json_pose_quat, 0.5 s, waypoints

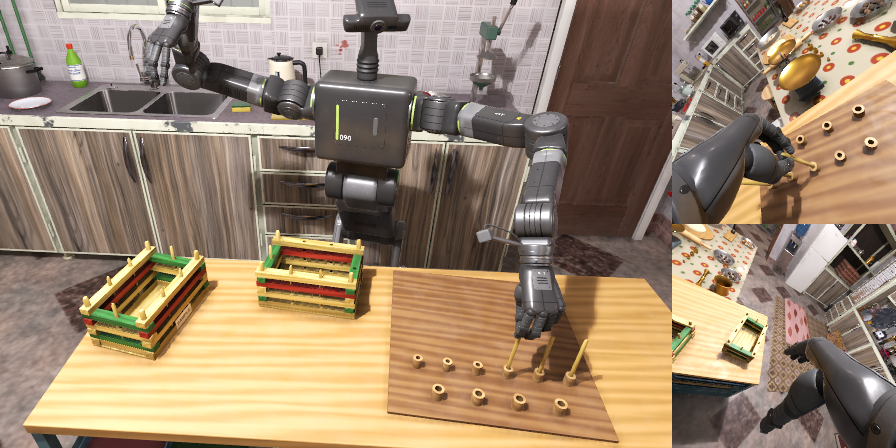R 311 -426 503, 0 0 -100, 99 -14 0, 96, tips 15 -12 123, 21 106 124, 4 106 125, -13 107 122, -28 104 102. L 606 461 146, 0 0 -100, -97 -24 0, 0, tips 15 -37 124, 24 -54 125, 6 -51 125, -10 -41 64, -22 -39 58. Base. Camera 1331 257 806, -82 -21 -54, -26 97 2
{"right": {"position": [0.311, -0.426, 0.503], "rotation": [0.002, -0.756, -0.655, 0.000], "gripper": 0.096, "thumb": [0.015, -0.012, 0.123], "index": [0.021, 0.106, 0.124], "middle": [0.004, 0.106, 0.125], "ring": [-0.013, 0.107, 0.122], "little": [-0.028, 0.104, 0.102]}, "left": {"position": [0.606, 0.461, 0.146], "rotation": [0.000, -0.786, 0.618, -0.002], "gripper": 0.000, "thumb": [0.015, -0.037, 0.124], "index": [0.024, -0.054, 0.125], "middle": [0.006, -0.051, 0.125], "ring": [-0.010, -0.041, 0.064], "little": [-0.022, -0.039, 0.058]}, "base": [0.000, 0.000, 0.000]}

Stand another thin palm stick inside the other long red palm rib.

{"right": {"position": [0.310, -0.427, 0.503]}, "left": {"position": [0.571, 0.380, 0.217], "rotation": [0.001, -0.723, 0.690, -0.004], "thumb": [0.015, -0.038, 0.124], "middle": [0.006, -0.051, 0.126], "little": [-0.021, -0.039, 0.058]}}
